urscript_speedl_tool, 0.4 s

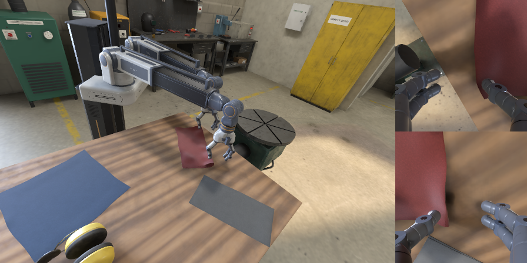R 176 568 591, -4 100 -6, 99 5 17, 58, tips 0 -38 146, 12 37 147, -12 37 147. L 132 572 824, 0 99 -13, -98 -2 -18, 59, tips 0 39 146, 12 -37 147, -12 -37 147. Camera 609, 8 60 80, 99 -14 0

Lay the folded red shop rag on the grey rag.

speedl(in_tool([-0.002, -0.011, -0.088, -0.12, 0.08, 0.24]), a=5) # right
rq_move(136) # right
set_thumb([0.000, 0.000, 0.000]) # right
set_index([0.000, 0.000, 0.000]) # right
set_middle([0.000, 0.000, 0.000]) # right
speedl(in_tool([-0.011, 0.005, -0.101, 0.14, -0.09, 0.01]), a=5) # left
rq_move(136) # left
set_thumb([0.000, 0.000, 0.000]) # left
set_index([0.000, 0.000, 0.000]) # left
set_middle([0.000, 0.000, 0.000]) # left
